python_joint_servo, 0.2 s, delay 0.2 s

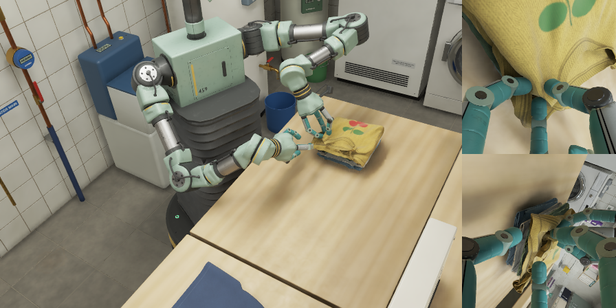R joints 49 8 -40 95 115 -97 -2, 451 130 893, -20 85 -50, 4 51 86, 43, tips 0 -29 147, 25 15 147, -25 15 147. L joints 105 46 -108 141 101 -114 -22, 442 237 891, 48 22 -85, 77 36 53, 15, tips 0 15 147, 16 -9 147, -12 -7 147. Torso joints 268. Base. Camera 1389 -596 1900, -68 33 -65, 51 85 -9
right.servo_j([0.851, 0.136, -0.693, 1.663, 2.003, -1.691, -0.027])
right.gripper.move(0.043)
right.move_thumb(0.000, -0.029, 0.147)
right.move_index(0.025, 0.015, 0.147)
right.move_middle(-0.025, 0.015, 0.147)
left.servo_j([1.826, 0.794, -1.882, 2.452, 1.755, -1.991, -0.385])
left.gripper.move(0.015)
left.move_thumb(0.000, 0.015, 0.147)
left.move_index(0.016, -0.009, 0.147)
left.move_middle(-0.012, -0.007, 0.147)
torso.move(0.268)
base.move(0.000, 0.000, 0.000)

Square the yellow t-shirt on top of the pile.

right.gripper.move(0.042)
right.move_thumb(0.000, -0.029, 0.146)
right.move_index(0.025, 0.015, 0.146)
right.move_middle(-0.025, 0.015, 0.146)
left.gripper.move(0.000)
left.move_thumb(0.000, 0.006, 0.147)
left.move_index(0.008, -0.004, 0.147)
left.move_middle(-0.005, -0.003, 0.147)
